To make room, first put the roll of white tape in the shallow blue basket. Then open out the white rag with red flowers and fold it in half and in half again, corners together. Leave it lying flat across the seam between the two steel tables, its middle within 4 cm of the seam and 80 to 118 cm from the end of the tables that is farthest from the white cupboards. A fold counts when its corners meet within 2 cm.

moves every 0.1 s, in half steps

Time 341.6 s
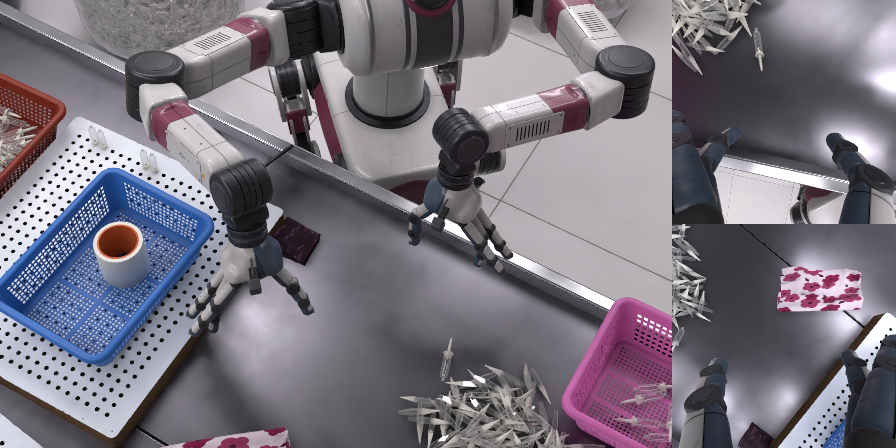C554 R467857464507593463403499477126t500424645i523603629m500574647r477602629e423822551 L545877509497597474410509543099t500559646i523397629m500442647r477399630e617828561

done
